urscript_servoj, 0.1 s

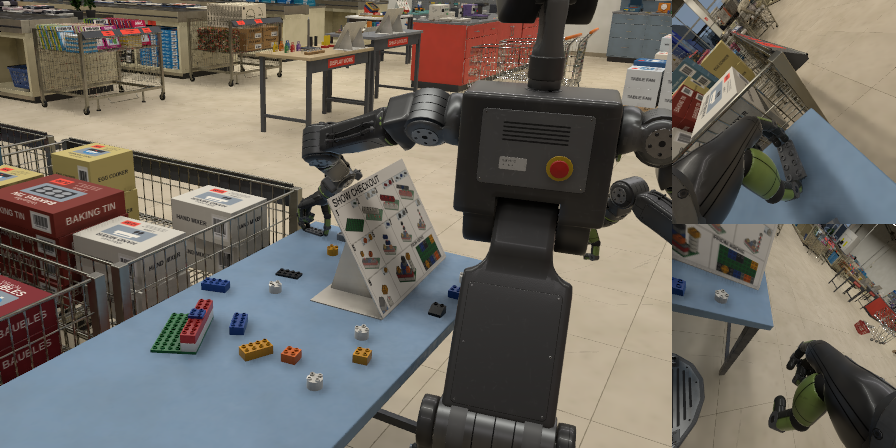R joints 1 40 -31 135 32 -72 6, 311 -118 99, 0 0 -100, 71 71 0, 26, tips 16 18 106, 16 76 108, 6 43 74, -10 40 67, -21 39 60. L joints 41 65 -68 63 39 -53 92, 450 625 14, 1 0 -100, -34 -94 0, 61, tips 16 -9 124, 24 -84 125, 6 -85 125, -10 -40 66, -21 -39 59. Torso joints 468. Base. Camera -1347 -55 748, 89 30 -35, 33 -94 2
servoj([0.0139, 0.7028, -0.5485, 2.3643, 0.5619, -1.2504, 0.1111]) # right
rq_move(185) # right
set_thumb([0.016, 0.018, 0.106]) # right
set_index([0.016, 0.076, 0.108]) # right
set_middle([0.006, 0.043, 0.074]) # right
set_ring([-0.010, 0.040, 0.067]) # right
set_little([-0.021, 0.039, 0.060]) # right
servoj([0.7203, 1.1278, -1.1932, 1.1081, 0.6723, -0.9276, 1.6079]) # left
rq_move(94) # left
set_thumb([0.016, -0.009, 0.124]) # left
set_index([0.024, -0.084, 0.125]) # left
set_middle([0.006, -0.085, 0.125]) # left
set_ring([-0.010, -0.040, 0.066]) # left
set_little([-0.021, -0.039, 0.059]) # left
set_torso([0.468])
set_base([0.000, 0.000, 0.0000])

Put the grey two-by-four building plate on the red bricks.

servoj([0.0150, 0.7020, -0.5490, 2.3644, 0.5617, -1.2520, 0.1115]) # right
rq_move(184) # right
set_thumb([0.017, 0.018, 0.106]) # right
set_ring([-0.010, 0.040, 0.066]) # right
set_little([-0.022, 0.039, 0.059]) # right
servoj([0.6644, 1.1904, -1.1905, 1.2067, 0.6677, -0.9415, 1.6874]) # left
rq_move(141) # left
set_thumb([0.016, -0.031, 0.122]) # left
set_index([0.023, -0.073, 0.125]) # left
set_middle([0.006, -0.077, 0.124]) # left
set_ring([-0.010, -0.040, 0.063]) # left
set_little([-0.021, -0.039, 0.056]) # left
